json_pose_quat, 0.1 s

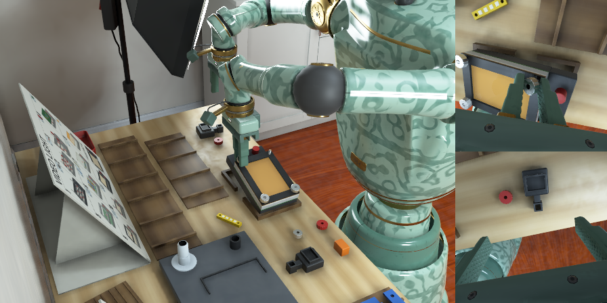R 347 -366 118, 1 0 -100, 2 -100 0, 110. L 417 -111 97, 0 10 -100, -5 -99 -10, 19. Base. Camera 869 811 825, -34 -75 -57, -91 42 -1
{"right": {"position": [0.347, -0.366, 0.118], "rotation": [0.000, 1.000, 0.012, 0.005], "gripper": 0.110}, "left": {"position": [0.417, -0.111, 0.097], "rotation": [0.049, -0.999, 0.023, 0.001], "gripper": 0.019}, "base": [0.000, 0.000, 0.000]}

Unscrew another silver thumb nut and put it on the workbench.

{"left": {"position": [0.417, -0.113, 0.093], "rotation": [0.062, -0.998, 0.027, 0.001], "gripper": 0.010}}
